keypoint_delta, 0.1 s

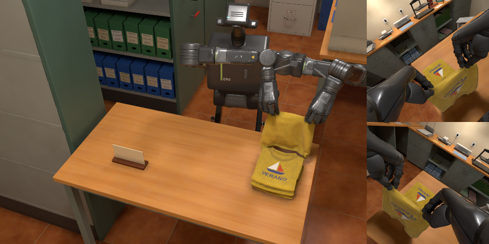R 328 1011 1268, 24 97 4, -24 10 -97, 0, tips 15 39 124, 22 49 125, 5 50 126, -11 43 119, -28 49 109. L 449 1010 1214, -13 97 20, 55 -10 83, 0, tips 18 -40 124, 23 -54 127, 6 -53 125, -13 -47 122, -27 -49 109. Base. Camera 1260, -3 64 77, 100 5 0

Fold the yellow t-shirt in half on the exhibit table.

R490505479503498505503499505t506541475i495474485m500486492r500500500l500500500 L490505480503499503503499503t504456473i495531484m499511494r500499500l500500500
